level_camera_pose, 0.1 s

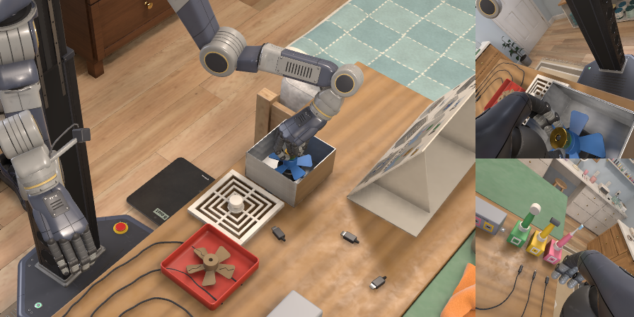R -264 1162 860, 0 100 0, 61 0 -79, 62, tips 14 8 125, 21 85 125, 4 86 125, -12 86 122, -28 88 109. L 164 1381 1317, 0 100 0, 94 0 35, 20, tips 11 -30 124, 24 -66 126, 6 -63 125, -10 -42 56, -22 -41 51. Base. Camera 1465, 2 73 68, 100 -2 0
R434790465500600500561500421062t500500500i500500500m500500500r500500500l500500500 L541845579500600500594500535020t500500500i500500500m500500500r500500500l500500500 B500500500

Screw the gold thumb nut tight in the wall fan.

L541845580500600500597500526005t504479493i498516495m500507497
